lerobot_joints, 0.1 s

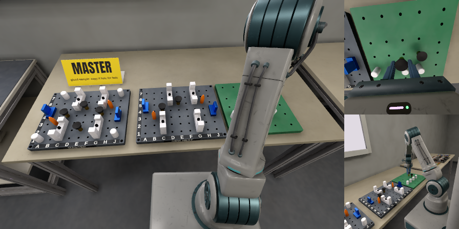R joints 5 30 -34 103 21 53 -51, 490 -255 106, 1 0 -100, 5 -100 0, 33. Torso joints 494. Base. Head -1 54. Camera -3 148 646, 58 -1 -81, -1 -100 0
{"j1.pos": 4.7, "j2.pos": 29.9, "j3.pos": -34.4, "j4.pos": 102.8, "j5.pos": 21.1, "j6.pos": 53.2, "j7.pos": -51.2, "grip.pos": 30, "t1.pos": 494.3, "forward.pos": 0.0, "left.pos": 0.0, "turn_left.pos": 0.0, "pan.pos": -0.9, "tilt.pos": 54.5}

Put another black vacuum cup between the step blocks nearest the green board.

{"j1.pos": -2.6, "j2.pos": 24.0, "j3.pos": -35.8, "j4.pos": 105.9, "j5.pos": 17.3, "j6.pos": 55.1, "j7.pos": -43.9, "grip.pos": 22, "t1.pos": 494.2, "forward.pos": 0.0, "left.pos": 0.1, "turn_left.pos": 0.0, "pan.pos": -1.0, "tilt.pos": 54.4}
